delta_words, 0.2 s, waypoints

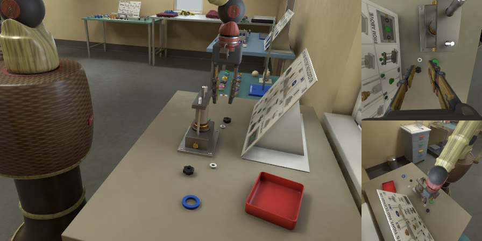R 157 342 881, 1 100 0, -97 1 25, 38. Base. Camera 1263, 1 44 90, 100 -3 0

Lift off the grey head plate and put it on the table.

R left 17 up 51 near 9 ccw 1 open 17 B501499500
